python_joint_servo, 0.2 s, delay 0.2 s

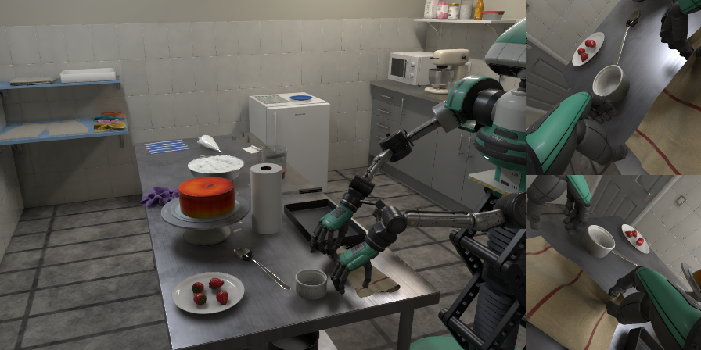R joints 52 27 -66 76 30 -49 39, 608 -86 882, 9 2 -100, 97 24 9, 5, tips 15 45 122, 22 57 126, 5 73 126, -12 107 122, -28 103 103. L joints 49 7 -31 52 27 -59 -2, 645 101 881, -6 3 -100, -93 35 7, 50, tips 15 -14 124, 21 -79 125, 4 -79 125, -12 -80 122, -28 -82 109. Torso joints 354. Base. Camera 1228 1047 1594, -31 -89 -34, -94 33 -1
right.servo_j([0.909, 0.474, -1.143, 1.320, 0.526, -0.857, 0.682])
right.gripper.move(0.005)
right.move_thumb(0.015, 0.045, 0.122)
right.move_index(0.022, 0.057, 0.126)
right.move_middle(0.005, 0.073, 0.126)
right.move_ring(-0.012, 0.107, 0.122)
right.move_little(-0.028, 0.103, 0.103)
left.servo_j([0.851, 0.120, -0.540, 0.900, 0.476, -1.030, -0.031])
left.gripper.move(0.050)
left.move_thumb(0.015, -0.014, 0.124)
left.move_index(0.021, -0.079, 0.125)
left.move_middle(0.004, -0.079, 0.125)
left.move_ring(-0.012, -0.080, 0.122)
left.move_little(-0.028, -0.082, 0.109)
torso.move(0.354)
base.move(0.000, 0.000, 0.000)

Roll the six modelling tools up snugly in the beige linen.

right.move_thumb(0.017, 0.047, 0.122)
right.move_index(0.021, 0.049, 0.122)
right.move_middle(0.004, 0.087, 0.126)
right.move_little(-0.028, 0.105, 0.103)
left.gripper.move(0.051)
